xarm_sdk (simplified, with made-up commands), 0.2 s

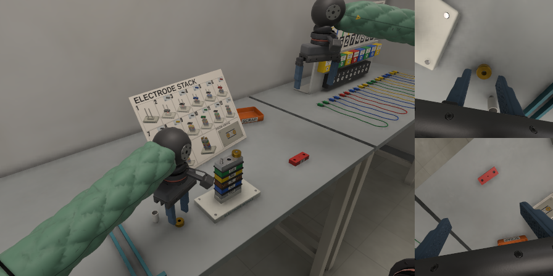R 684 -51 282, 0 0 -100, 0 100 0, 110. L 487 440 41, 0 0 -100, -65 76 0, 40. Camera -14 489 561, 83 -22 -51, -26 -96 -2
right.set_servo_cartesian([683.5, -51.1, 282.3, -179.9, -0.1, 180.0])
right.set_gripper_position(850)
left.set_servo_cartesian([486.7, 440.0, 41.2, -180.0, 0.1, -139.3])
left.set_gripper_position(312)

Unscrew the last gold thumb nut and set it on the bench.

right.set_servo_cartesian([683.4, -51.0, 282.4, -179.9, -0.1, 180.0])
left.set_servo_cartesian([486.9, 439.1, 78.5, -179.9, 0.0, -148.8])
